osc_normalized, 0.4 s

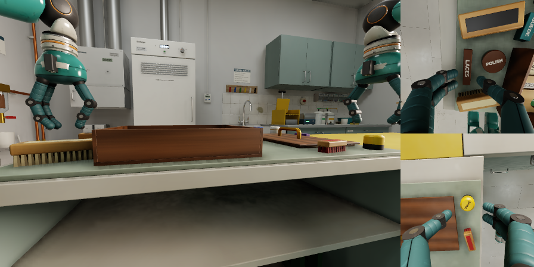R 501 -498 948, 0 0 -100, -100 -7 0, 56, tips 0 -37 145, 12 36 146, -12 36 146. L 571 240 938, 0 0 -100, 9 -100 0, 34, tips 0 26 146, 12 -25 147, -12 -25 147. Base. Camera 182 -13 942, 99 -14 -9, -14 -99 0

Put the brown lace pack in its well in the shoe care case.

[0.000, 0.000, -0.002, 0.000, 0.000, 0.000, 0.11, 0.000, 0.000, 0.000, 0.000, 0.000, 0.000, 0.000, 0.000, 0.000, 0.000, -0.002, -0.039, 0.000, 0.000, 0.000, 0.66, 0.000, -0.048, -0.015, 0.000, 0.036, -0.008, 0.000, 0.036, -0.008, 0.000, 0.000, 0.000]
